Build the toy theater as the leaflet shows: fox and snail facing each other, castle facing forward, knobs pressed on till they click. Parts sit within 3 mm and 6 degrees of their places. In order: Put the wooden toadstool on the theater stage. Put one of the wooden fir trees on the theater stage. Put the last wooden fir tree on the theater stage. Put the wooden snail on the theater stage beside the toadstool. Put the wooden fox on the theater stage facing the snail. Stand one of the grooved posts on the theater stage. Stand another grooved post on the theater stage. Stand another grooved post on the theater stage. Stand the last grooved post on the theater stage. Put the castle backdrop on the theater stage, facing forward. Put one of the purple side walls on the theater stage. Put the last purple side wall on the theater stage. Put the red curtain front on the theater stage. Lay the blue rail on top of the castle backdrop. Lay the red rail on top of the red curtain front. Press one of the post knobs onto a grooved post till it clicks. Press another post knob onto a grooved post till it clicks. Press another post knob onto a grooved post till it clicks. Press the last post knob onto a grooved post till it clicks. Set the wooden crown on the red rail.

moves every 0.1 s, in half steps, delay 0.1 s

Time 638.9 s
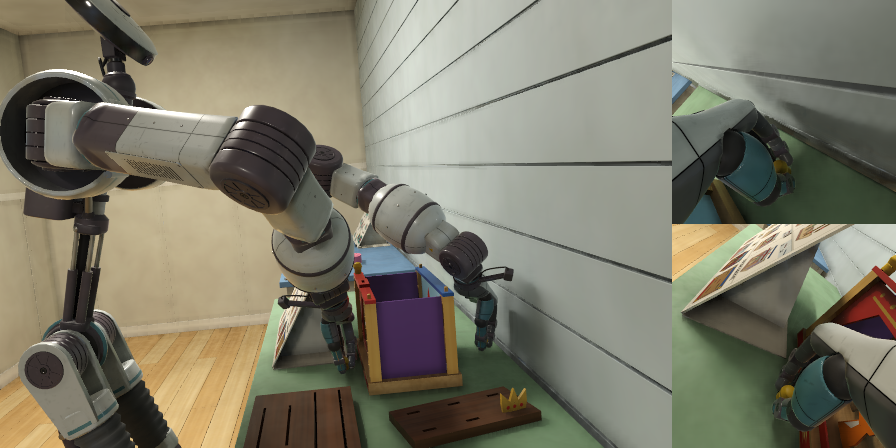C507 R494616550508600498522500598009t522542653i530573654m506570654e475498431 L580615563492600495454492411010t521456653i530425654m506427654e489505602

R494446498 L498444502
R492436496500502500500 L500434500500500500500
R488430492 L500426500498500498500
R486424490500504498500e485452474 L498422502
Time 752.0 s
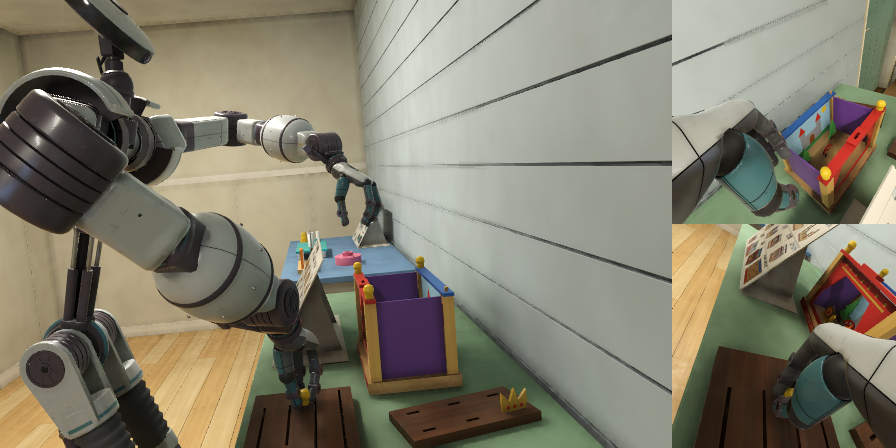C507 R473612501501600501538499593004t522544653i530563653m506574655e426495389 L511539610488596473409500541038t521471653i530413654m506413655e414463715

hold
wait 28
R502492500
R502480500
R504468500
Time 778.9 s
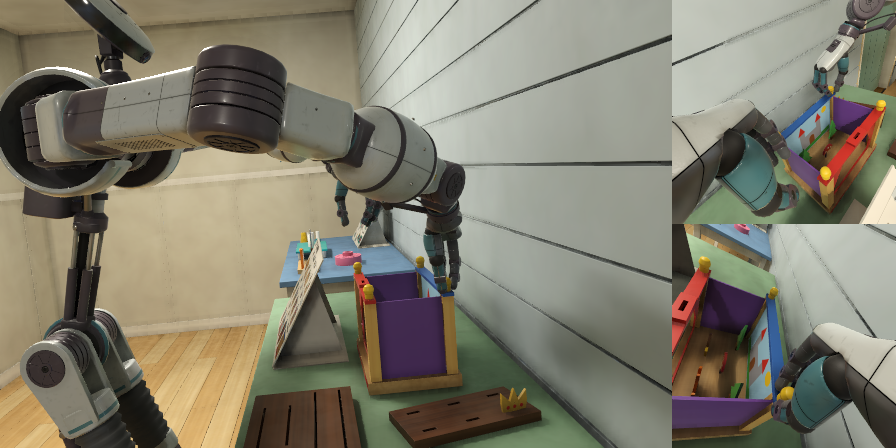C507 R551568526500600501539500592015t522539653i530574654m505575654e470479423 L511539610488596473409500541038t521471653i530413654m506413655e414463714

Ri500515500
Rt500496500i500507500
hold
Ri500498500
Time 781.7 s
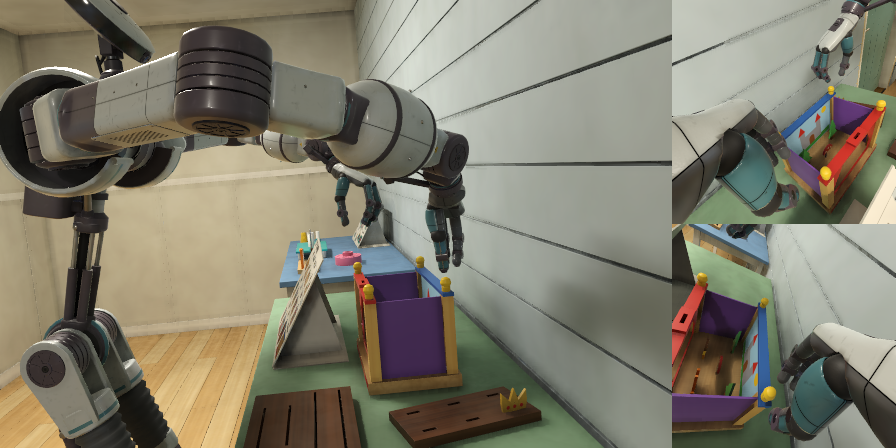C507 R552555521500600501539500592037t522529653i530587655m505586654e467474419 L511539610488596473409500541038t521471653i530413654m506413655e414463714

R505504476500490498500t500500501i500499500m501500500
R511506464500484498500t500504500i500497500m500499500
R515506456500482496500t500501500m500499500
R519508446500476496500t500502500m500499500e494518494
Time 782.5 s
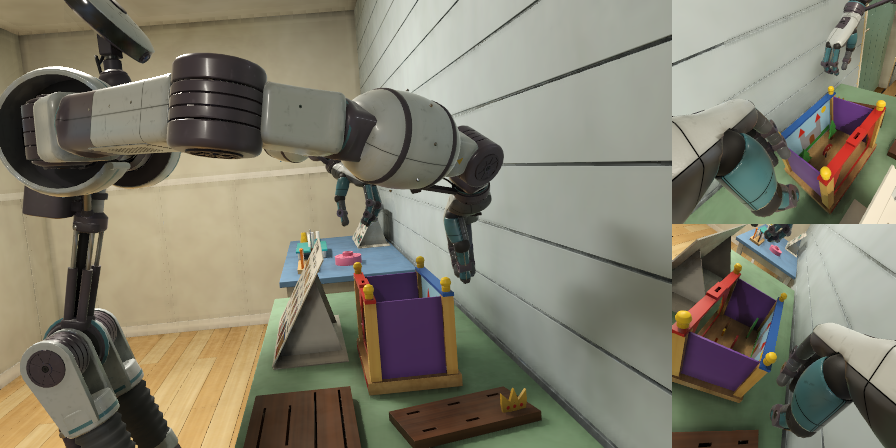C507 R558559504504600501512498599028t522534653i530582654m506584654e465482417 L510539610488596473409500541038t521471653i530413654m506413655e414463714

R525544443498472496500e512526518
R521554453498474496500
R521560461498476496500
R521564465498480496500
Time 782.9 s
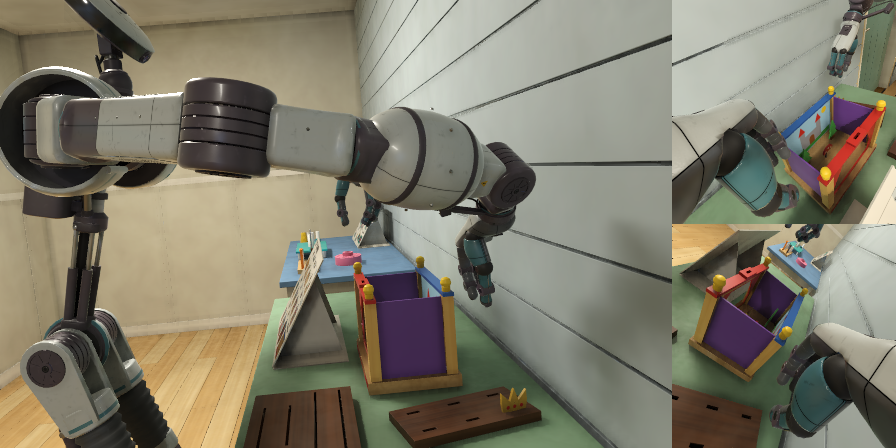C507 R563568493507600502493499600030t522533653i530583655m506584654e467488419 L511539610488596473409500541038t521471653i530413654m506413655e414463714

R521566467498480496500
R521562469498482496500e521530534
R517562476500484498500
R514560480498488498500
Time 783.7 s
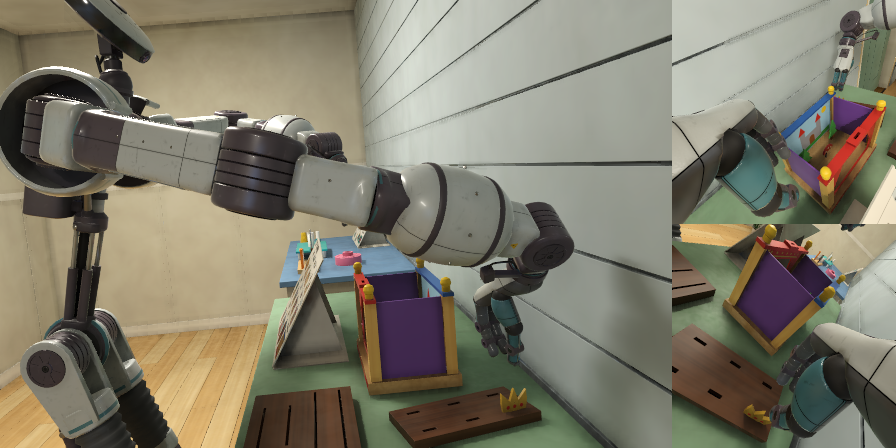C507 R569593484510599503474499596030t522533653i530583655m506584654e473503432 L511539610488596473409500541038t521471653i530413654m506413655e414463714

R506534500
R504530498
R502524500
R502514500
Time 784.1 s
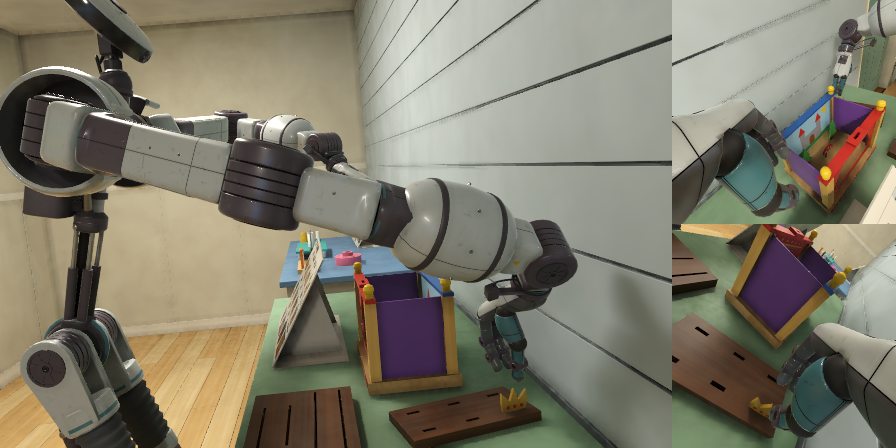C507 R570600483510599503474500596030t522533653i530583655m506584654e475506436 L511539610488596473409500541038t521471653i530413654m506413655e414463714

hold
hold
hold
hold
R500504498
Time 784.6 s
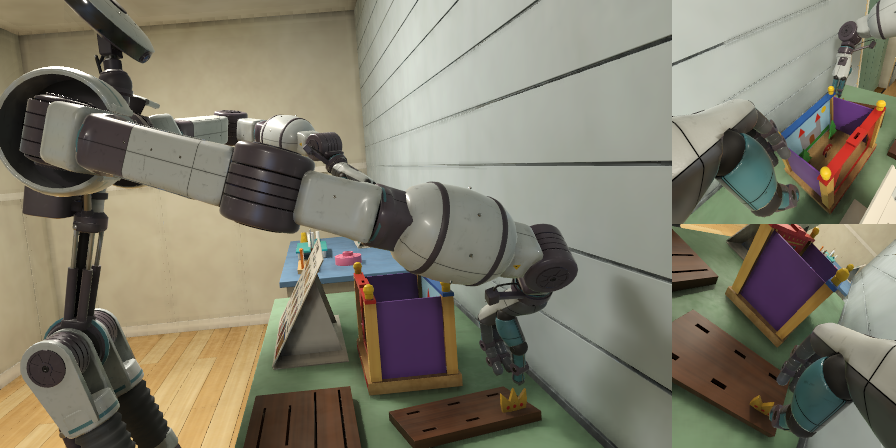C507 R570601484510599503474500597030t522533653i530583655m506584654e475507437 L511539610488596473409500541038t521471653i530413654m506413655e414463714

R500508498
R500510498
R500510500
R500512498
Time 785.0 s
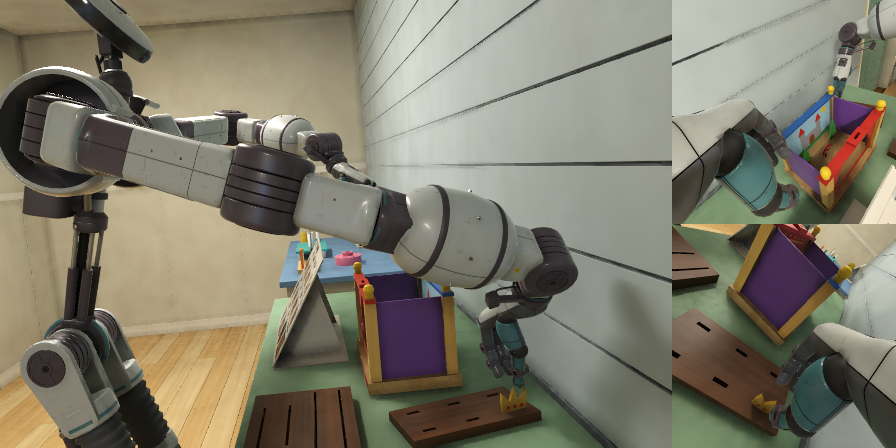C507 R570602483510599503474500596030t522533653i530583655m506584654e475508438 L511539610488596473409500541038t521471653i530413654m506413655e414463714

R500514498
R500512498
R500510498
R500512498
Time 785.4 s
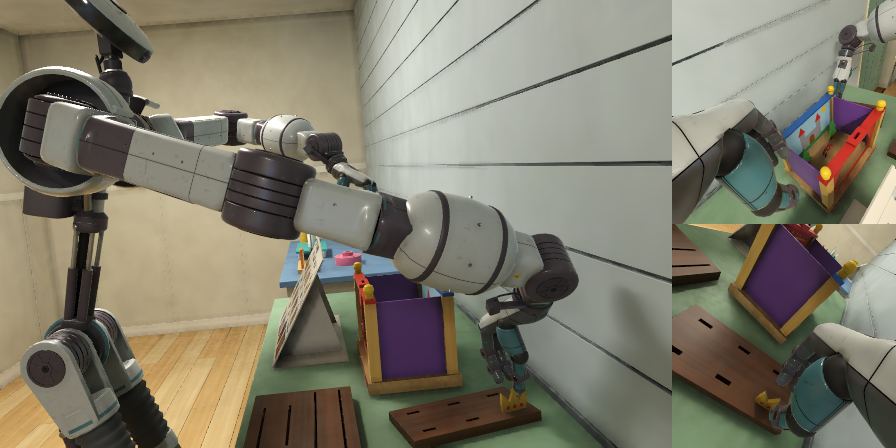C507 R570605483510599503474500597030t522533653i530583655m506584654e475510439 L511539610488596473409500541038t521471653i530413654m506413655e414463714

R500514498
R502514500
R502512498
R500512500500498500500
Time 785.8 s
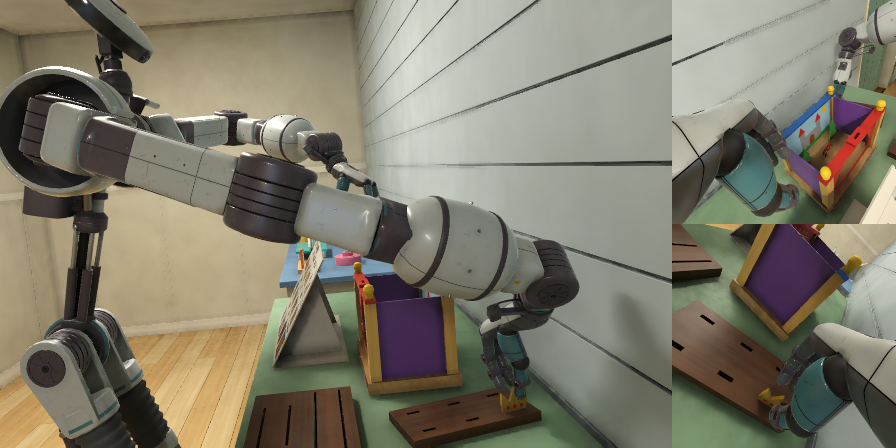C507 R571607483510599503474500596030t522533653i530583655m506584654e475511440 L511539610488596473409500541038t521471653i530413654m506413655e414463714

R500514498
R500514500
R500514502e502502504
R500512502
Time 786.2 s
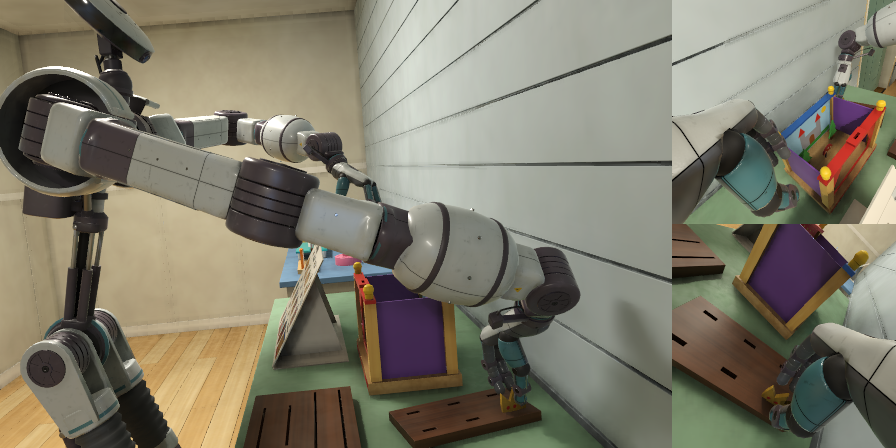C507 R570610482510599503473500596030t522533653i530583655m506584654e476513442 L511539610488596473409500541038t521471653i530413654m506413655e414463714

R500512500
R500512500
R500512500
R500512500
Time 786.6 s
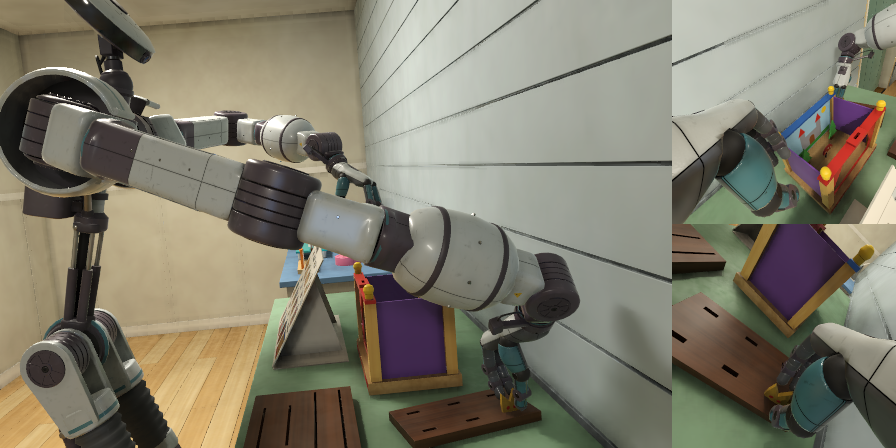C507 R570612483510599503473500596030t522533653i530583655m506584654e476514443 L511539610488596473409500541038t521471653i530413654m506413655e414463714

R502510500
R500508502
R500506500
hold
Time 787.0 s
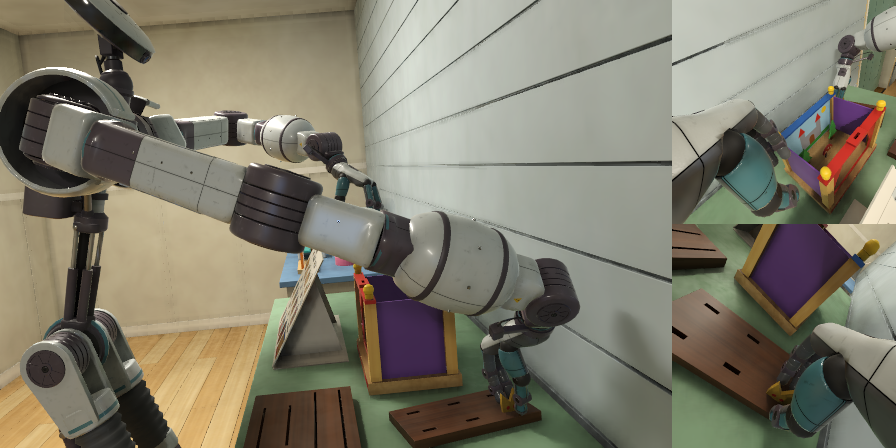C507 R570614483510599503473500596030t522533653i530583655m506584654e477515444 L511539610488596473409500541038t521471653i530413654m506413655e414463714

hold
hold
R498500504t500501500i500499500m500499500
Rt500505500i500495500m500495500
R500500504
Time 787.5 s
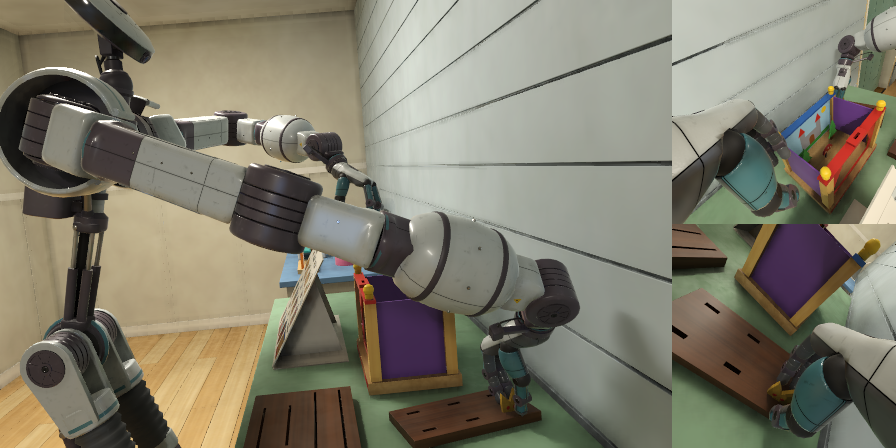C507 R570614483510599503473500596030t522533653i530583655m506583654e476516444 L511539610488596473409500541038t521471653i530413654m506413655e414463714

Rt500504500i500495500m500495500
Rt500504500i500495500m500495500
Rt500504500i500495500m500495500
Rt499504500i500495500m500495500
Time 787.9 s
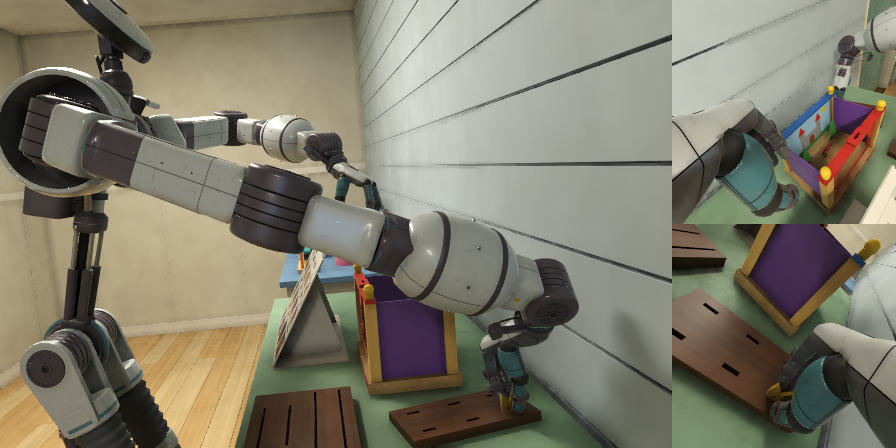C507 R571614483510599503473500596018t522538653i530577655m506577654e477516444 L511539610488596473409500541038t521471653i530413654m506413655e414463714

Rt499504500i500494500m500495500
Rt500504500i500494500m500495500
Rt500504500i500494500m500495500
Rt500504500i500494500m500495500
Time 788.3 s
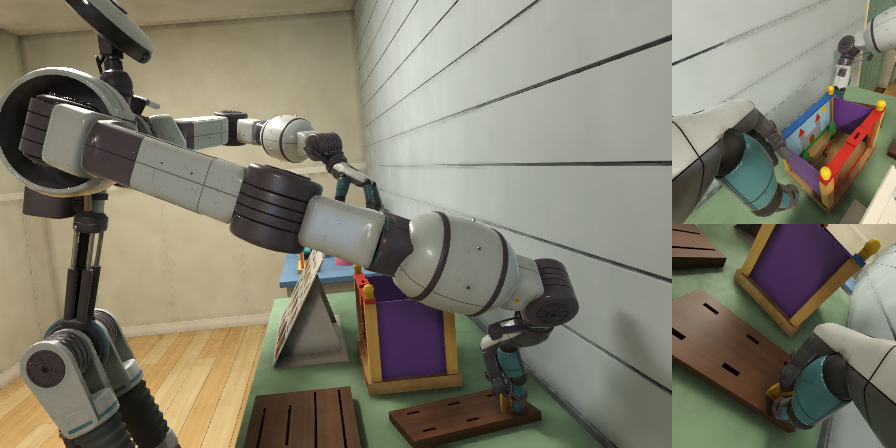C507 R570614483510599503473500596007t521543653i530570655m506571655e477516444 L511539610488596473409500541038t521471653i530413654m506413655e414463714

Rt500501500i500498500m500498500
Rt501505498i500496498m500499499
Rt501510497i500494497m500499498
Rt501513496i500492497m500497498
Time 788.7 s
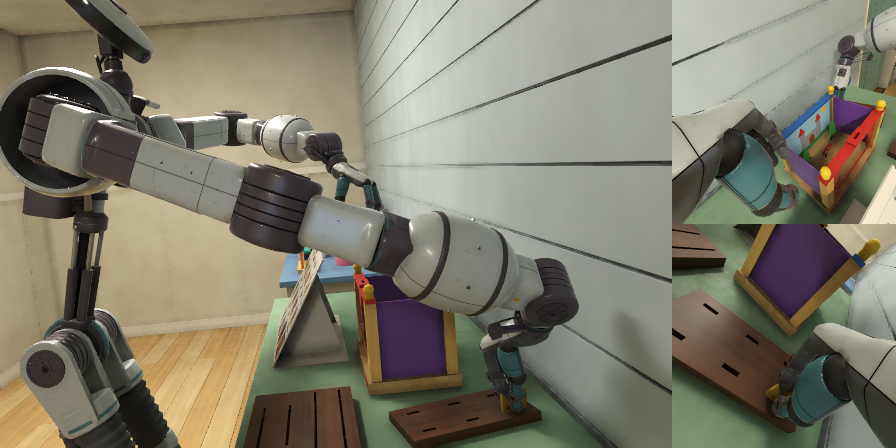C507 R570614483510599503473500596003t521544654i530567655m506568655e476516444 L511539610488596473409500541038t521471653i530413654m506413655e414463714

Rt501511496
Rt501511497i499492497
R500498500
R500496500t501511497
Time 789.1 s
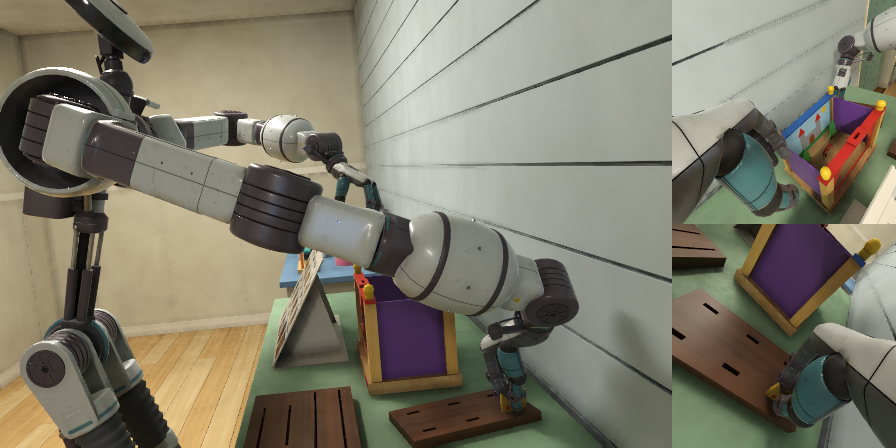C507 R570614483510599503473500596002t521546653i530567655m505568654e477516444 L511539610488596473409500541038t521471653i530413654m506413655e414463714

R498494498
R498492498
R498490498
R500488500
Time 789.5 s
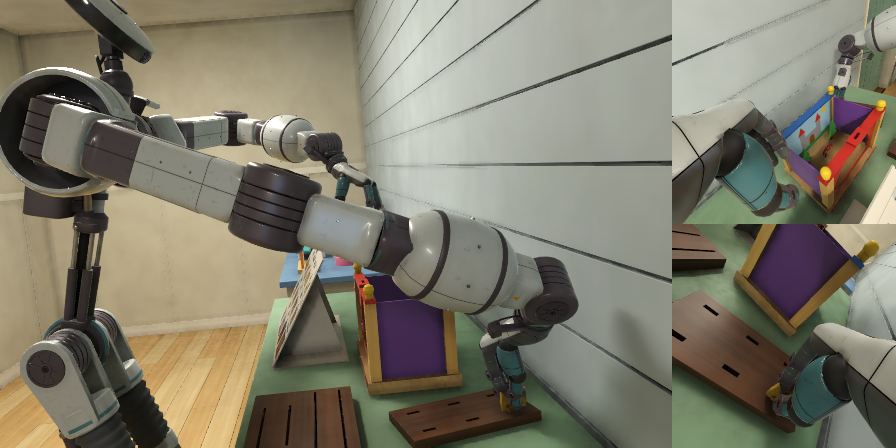C507 R570613483510599503473500596002t521546653i529567655m505568654e476515443 L511539610488596473409500541038t521471653i530413654m506413655e414463714

R500488500
R500488500
R500488498
R500490500
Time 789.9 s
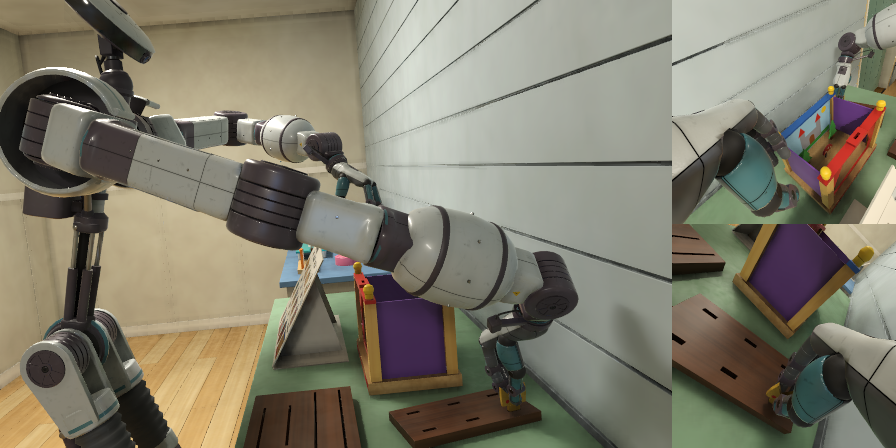C507 R570611483510599503473500596002t521546653i529567655m505568654e476514442 L511539610488596473409500541038t521471653i530413654m506413655e414463714

R500492500
hold
hold
hold
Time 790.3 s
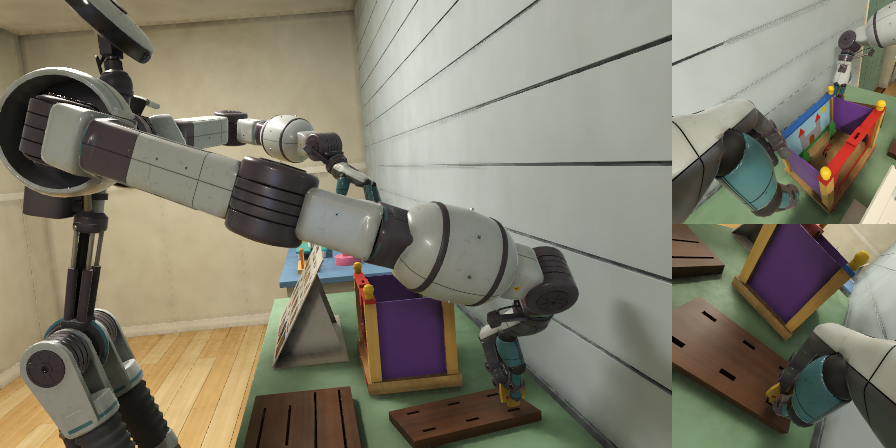C507 R570609483510599503473500596002t521546653i529567655m505568654e476513441 L511539610488596473409500541038t521471653i530413654m506413655e414463714

R498490502e498486492
R494476502
R494460500
R490454498
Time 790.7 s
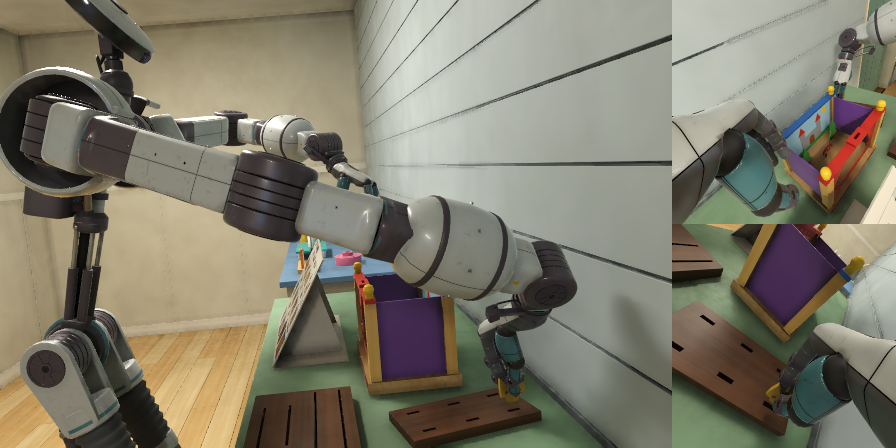C507 R570606483510599503473500596002t521546653i529567655m505568654e475511439 L511539610488596473409500541038t521471653i530413654m506413655e414463714

R492444500
R490438498502498500500e489462468
R484430504502494500500
R476428509500490502500
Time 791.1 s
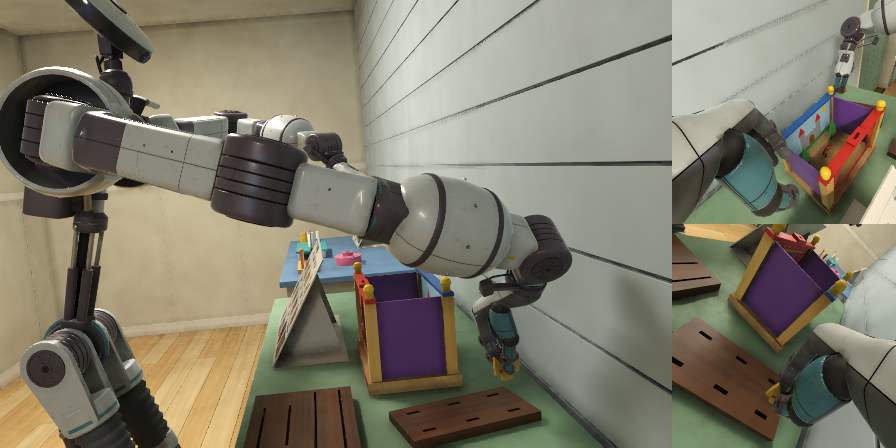C507 R568595483511599503472500596002t521546653i529567655m505568654e473505433 L511539610488596473409500541038t521471653i530413654m506413655e414463714

R470432517500486502500
R468434519500484502500
R466434519502482500500e491462476
R464432519502482502500
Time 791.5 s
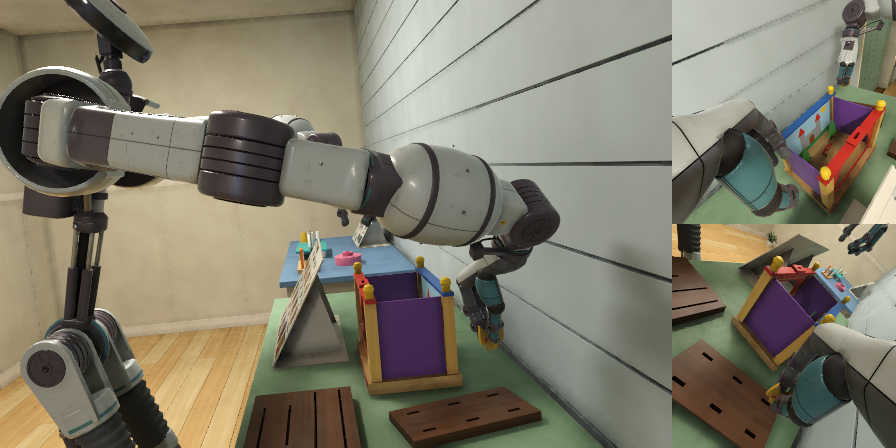C507 R562581486510599504463500593002t521546653i529567655m505568654e470498426 L511539610488596473409500541038t521471653i530413654m506413655e414463714

R462432519500482502500
R462432519500482502500
R460436521500480502500
R459440523500478502500e496470488
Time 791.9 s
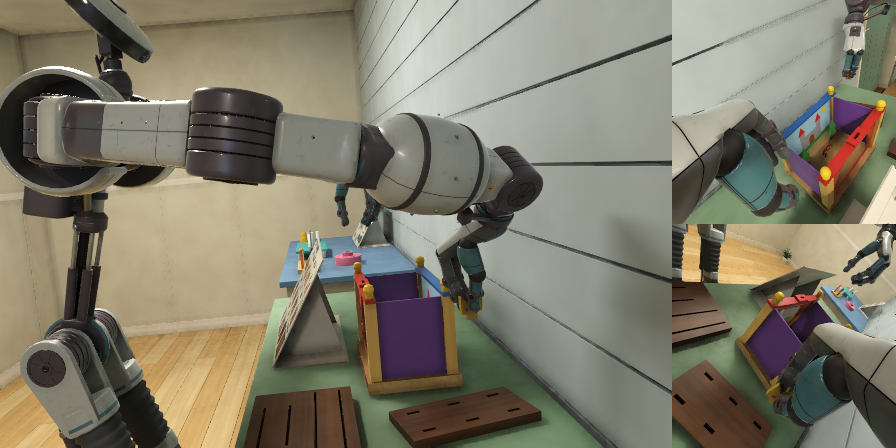C507 R554567490510599505452500587002t521546653i529567655m505568654e468490422 L511539610488596473409500541038t521471653i530413654m506413655e414463714

R455446529500476502500
R453450535500474502500
R451456543502470502500
R449464547502468502500e508482510
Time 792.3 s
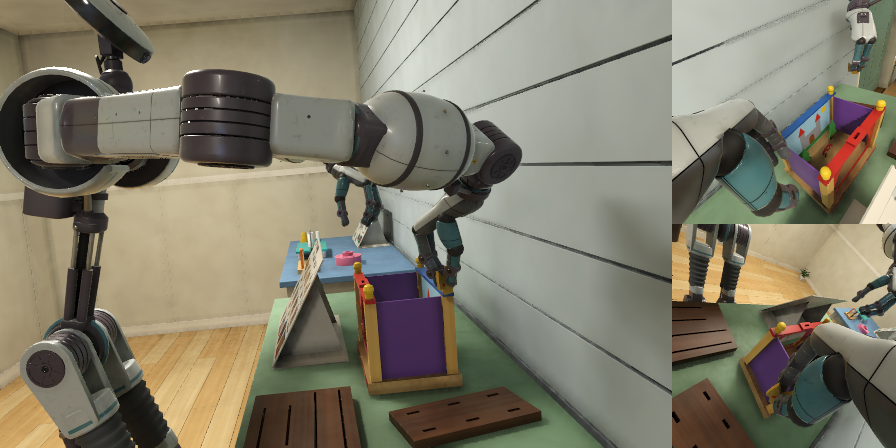C507 R545557496509599507437500578002t521546653i529567655m505568654e467485419 L511539610488596473409500541038t521471653i530413654m506413655e414463714

R449476553500468502500
R449480557500468500500
R445486555500466502500
R445482551500466502500e516492518
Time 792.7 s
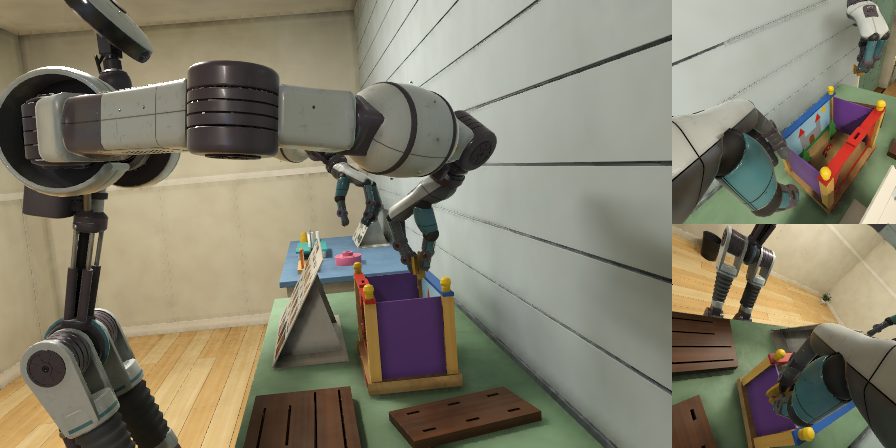C507 R534552507507599509421500562002t521546653i529567655m505568654e469483421 L511539610488596473409500541038t521471653i530413654m506413655e414462714

R447480551500466502500
R449484557500468500500
R451486563500468500500e525492535
R454490567500468502500
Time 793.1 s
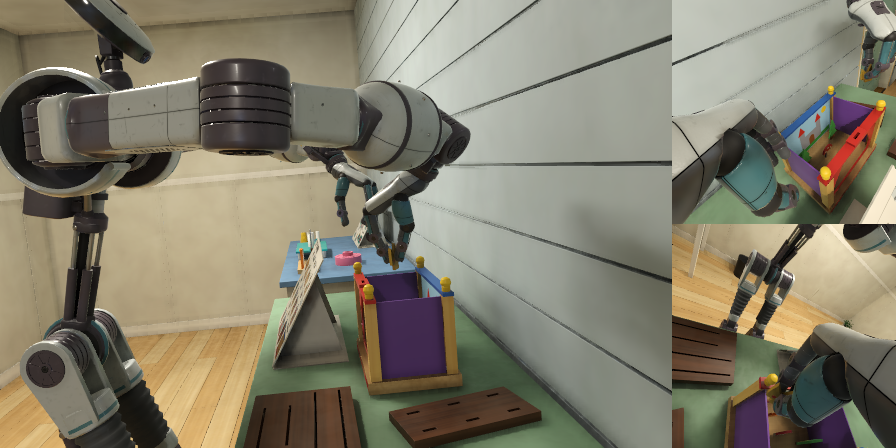C507 R524548518505599510409501542002t521546653i529567655m505568654e472481425 L511539610488596473409500541038t521471653i530413654m506413655e414463714

R458494571500468502500
R462504571500470502500e535502553
R472504573500472500500
R478506573500474500500
